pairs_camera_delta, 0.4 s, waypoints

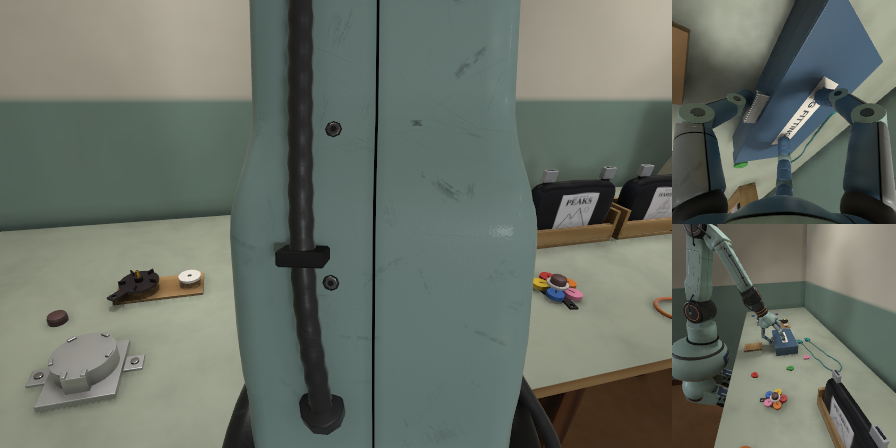R 18 73 611, -15 62 77, -22 -78 58, 77, tips 0 -46 147, 40 23 147, -40 23 147. Base. Camera 386, 4 -90 -44

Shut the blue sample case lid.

position x=+2 y=+1 z=-8 rotation rx=-0.2 ry=+0.1 rz=+0.0 grip=+40 thumb thumb_x=+0 thumb_y=-18 thumb_z=+0 index index_x=+17 index_y=+9 index_z=+0 middle middle_x=-17 middle_y=+9 middle_z=+0 | base forward=+0 left=+0 turn_left=+0.0
